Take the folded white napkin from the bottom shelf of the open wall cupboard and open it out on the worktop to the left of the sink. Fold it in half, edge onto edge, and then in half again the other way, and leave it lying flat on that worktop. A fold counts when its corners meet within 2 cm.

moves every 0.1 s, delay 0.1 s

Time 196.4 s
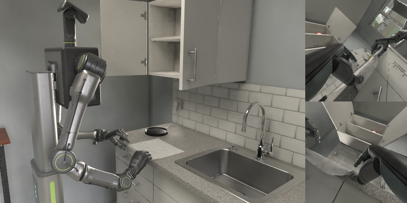C511 R491649581550534580518406528013t518532648i518574650m507552588r488548578l475547571e401612498 L455647630577552463461584538036t518481648i518408649m507448589r488452579l475454571e345619614

Rt500505500i501493500
Rt500505500i501493500
Rt500505500i501493500
Rt500505500i501493499
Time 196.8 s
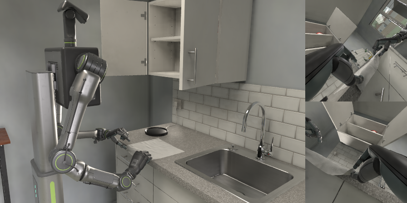C511 R491649581550534580518406528003t518538648i519566650m507552588r488548578l475547571e401612498 L457645631577552463462584538036t518481648i518408649m507448589r488452579l475454571e346619615

Rt500505500i501493499
Rt500506500i501495499
Rt499506500
Rt499507499
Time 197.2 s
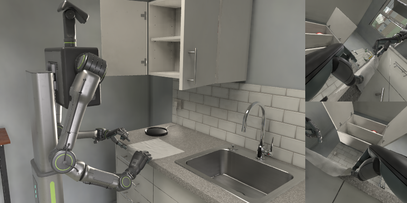C511 R491649581550534580518406528000t518543649i520560649m507552588r488548578l475547571e401612498 L457645631577552463462584538036t518481648i518408649m507448589r488452579l475454571e346619615

Rt500508499
Rt500508499
Rt500504499i500498500
Rt501509497i501493498m500500499r500500499l500500499
